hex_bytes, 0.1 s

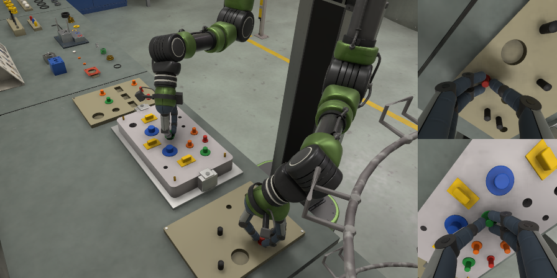R -114 604 769, 0 100 2, 9 -2 100, 2, tips 0 -10 146, 12 10 146, -12 9 146. L 120 647 443, 0 100 0, -96 0 27, 5, tips 0 11 146, 12 -11 147, -12 -10 147. Base. Camera 668, 0 64 77, 100 0 0

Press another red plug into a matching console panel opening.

80080082C800800800FFF80080080080080D804800800800800800800800800800FFF8007F180080080E801800813801800800800
